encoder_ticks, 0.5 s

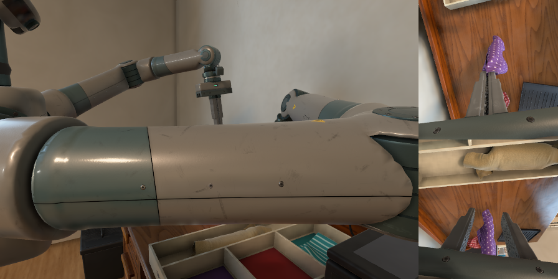R joints 94 42 -86 100 -69 66 -17, 626 -87 184, 3 56 -83, -96 26 13, 50. L joints 117 33 -97 86 110 -89 -42, 667 168 305, 12 -11 -99, -99 9 -13, 3. Torso joints 580. Base. Camera 158 -584 423, 52 84 -18, 85 -52 2
3122,2521,1066,3186,1259,2799,1857,50,3375,2421,939,3027,3298,1030,1570,3,580,0,0,2048

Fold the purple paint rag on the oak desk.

3043,2523,1109,3235,1267,2700,1687,50,3416,2478,957,3078,3392,963,1641,0,579,0,0,2048
